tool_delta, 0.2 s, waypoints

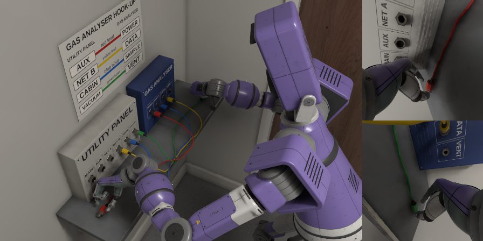R 95 1075 1327, 27 73 63, -92 2 38, 13, tips 16 27 125, 15 67 125, 6 43 74, -10 40 66. L -276 1072 710, -36 73 -58, 84 -1 -54, 17, tips 15 -24 125, 15 -70 125, 6 -43 74, -10 -40 66. Base. Camera 1108, 0 68 73, 100 0 0

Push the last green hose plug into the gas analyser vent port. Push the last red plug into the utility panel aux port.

R510500510500500500501t499500500i500500500m500500500r500500500 L509498510499500499499t500500500i500500500m500500500r500500500 B500500500
